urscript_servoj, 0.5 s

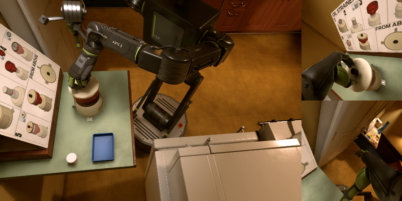R joints 141 40 -134 112 -64 110 -12, 365 -303 228, -1 0 -100, -44 -90 1, 96, tips 15 -34 109, 21 127 110, 4 127 111, -13 128 107, -29 121 89. L joints 111 0 -98 87 73 -82 91, 491 -107 197, 1 0 -100, -100 -2 -1, 38, tips 15 -20 125, 24 -73 126, 6 -73 126, -10 -40 66, -22 -39 60. Torso joints 473. Base. Camera 716 389 879, -44 -30 -85, -66 74 8
servoj([2.4625, 0.7026, -2.3325, 1.9571, -1.1219, 1.9177, -0.2123]) # right
rq_move(0) # right
set_thumb([0.015, -0.034, 0.109]) # right
set_index([0.021, 0.127, 0.110]) # right
set_middle([0.004, 0.127, 0.111]) # right
set_ring([-0.013, 0.128, 0.107]) # right
set_little([-0.029, 0.121, 0.089]) # right
servoj([1.9329, -0.0080, -1.7143, 1.5242, 1.2804, -1.4334, 1.5907]) # left
rq_move(153) # left
set_thumb([0.015, -0.020, 0.125]) # left
set_index([0.024, -0.073, 0.126]) # left
set_middle([0.006, -0.073, 0.126]) # left
set_ring([-0.010, -0.040, 0.066]) # left
set_little([-0.022, -0.039, 0.060]) # left
set_torso([0.473])
set_base([0.000, 0.000, 0.0000])

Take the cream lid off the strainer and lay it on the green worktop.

servoj([2.4291, 0.6664, -2.4221, 1.7504, -0.8450, 1.9301, 0.1726]) # right
set_little([-0.030, 0.123, 0.085]) # right
servoj([1.9242, -0.0020, -1.7190, 1.5453, 1.2736, -1.4357, 1.6132]) # left
rq_move(248) # left
set_thumb([0.015, -0.030, 0.125]) # left
set_index([0.024, -0.064, 0.125]) # left
set_middle([0.006, -0.062, 0.125]) # left
set_little([-0.021, -0.040, 0.059]) # left
set_base([0.000, 0.000, 0.0001])
